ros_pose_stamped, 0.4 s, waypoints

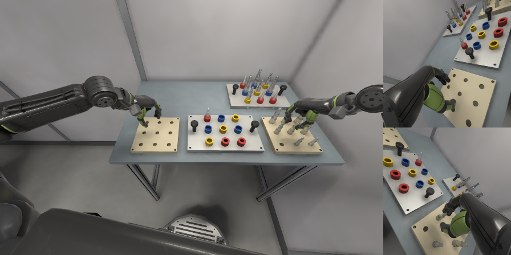R 522 -308 139, 0 1 -100, 81 59 1, 24, tips 15 27 124, 24 66 126, 7 66 125, -10 40 66, -22 39 59. L 448 244 127, 1 -1 -100, -90 43 -1, 46, tips 15 -16 124, 23 -78 126, 7 -77 125, -10 -41 66, -21 -39 59. Base. Camera 98 14 550, 62 12 -77, 18 -98 0
right_pose: {position: {x: 0.5216, y: -0.3078, z: 0.1391}, orientation: {x: -0.453, y: -0.891, z: -0.005, w: 0.002}}
right_gripper: {position: 0.0237}
right_thumb: {thumb_x: 0.0148, thumb_y: 0.0272, thumb_z: 0.1239}
right_index: {index_x: 0.0239, index_y: 0.0661, index_z: 0.1255}
right_middle: {middle_x: 0.0067, middle_y: 0.0659, middle_z: 0.1254}
right_ring: {ring_x: -0.0096, ring_y: 0.0401, ring_z: 0.0656}
right_little: {little_x: -0.0216, little_y: 0.0392, little_z: 0.0591}
left_pose: {position: {x: 0.4478, y: 0.2442, z: 0.1271}, orientation: {x: -0.534, y: 0.845, z: -0.005, w: 0.000}}
left_gripper: {position: 0.0461}
left_thumb: {thumb_x: 0.0150, thumb_y: -0.0164, thumb_z: 0.1243}
left_index: {index_x: 0.0234, index_y: -0.0775, index_z: 0.1255}
left_middle: {middle_x: 0.0069, middle_y: -0.0774, middle_z: 0.1254}
left_ring: {ring_x: -0.0101, ring_y: -0.0405, ring_z: 0.0659}
left_little: {little_x: -0.0210, little_y: -0.0391, little_z: 0.0592}
base: {forward: 0.0000, left: 0.0000, turn_left: 0.000}

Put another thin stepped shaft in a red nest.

right_pose: {position: {x: 0.5084, y: -0.3739, z: 0.1026}, orientation: {x: -0.447, y: -0.895, z: -0.004, w: 0.001}}
right_gripper: {position: 0.0238}
right_thumb: {thumb_x: 0.0147, thumb_y: 0.0273, thumb_z: 0.1239}
right_index: {index_x: 0.0239, index_y: 0.0660, index_z: 0.1256}
right_middle: {middle_x: 0.0066, middle_y: 0.0661, middle_z: 0.1246}
right_ring: {ring_x: -0.0096, ring_y: 0.0401, ring_z: 0.0651}
right_little: {little_x: -0.0215, little_y: 0.0392, little_z: 0.0591}
left_pose: {position: {x: 0.4477, y: 0.2438, z: 0.1271}, orientation: {x: -0.534, y: 0.845, z: -0.005, w: 0.000}}
left_gripper: {position: 0.0462}
left_thumb: {thumb_x: 0.0147, thumb_y: -0.0157, thumb_z: 0.1248}
left_index: {index_x: 0.0234, index_y: -0.0782, index_z: 0.1255}
left_middle: {middle_x: 0.0068, middle_y: -0.0781, middle_z: 0.1252}
left_ring: {ring_x: -0.0102, ring_y: -0.0406, ring_z: 0.0661}
left_little: {little_x: -0.0211, little_y: -0.0392, little_z: 0.0589}
base: {forward: 0.0001, left: 0.0000, turn_left: 0.000}
